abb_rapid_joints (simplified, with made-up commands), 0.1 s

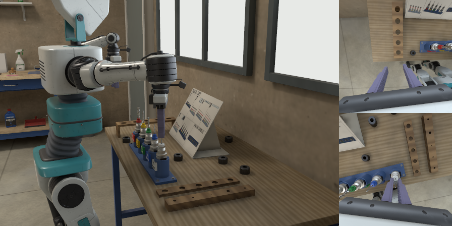R joints 104 63 -105 133 -87 84 -81, 329 -236 189, 0 0 -100, -50 -86 0, 14. L joints 103 84 -83 115 100 -108 32, 350 409 294, 0 0 -100, -2 -100 0, 54. Torso joints 399. Base. Camera -201 -1365 580, 44 87 -24, 89 -45 -1
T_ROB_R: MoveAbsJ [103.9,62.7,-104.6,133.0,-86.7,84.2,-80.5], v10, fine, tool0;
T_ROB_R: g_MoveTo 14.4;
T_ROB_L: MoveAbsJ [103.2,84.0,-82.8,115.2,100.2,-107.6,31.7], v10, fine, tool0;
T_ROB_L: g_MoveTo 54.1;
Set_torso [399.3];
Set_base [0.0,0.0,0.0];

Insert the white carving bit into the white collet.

T_ROB_R: MoveAbsJ [102.1,62.6,-105.5,133.0,-89.1,82.8,-80.2], v80, fine, tool0;
T_ROB_R: g_MoveTo 0.4;
